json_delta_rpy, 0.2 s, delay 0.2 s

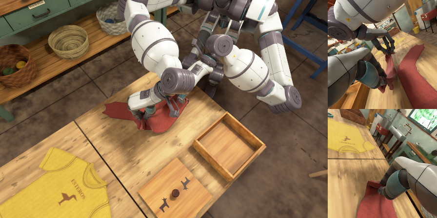R 935 -63 104, 1 -3 -100, 37 -93 3, 0, tips 20 43 153, 26 63 155, 6 62 154. L 782 41 108, 31 -7 -95, -92 20 -32, 0, tips 20 -45 154, 28 -62 155, 7 -61 154. Camera 1262 168 855, -46 -19 -87, -45 89 4

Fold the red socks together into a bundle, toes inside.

{"right": {"position": {"x": -1.5, "y": -3.3, "z": 0.9}}, "left": {"position": {"x": -0.9, "y": -1.4, "z": 0.0}, "rotation": {"roll": 0.1, "pitch": 0.3, "yaw": 0.2}}}
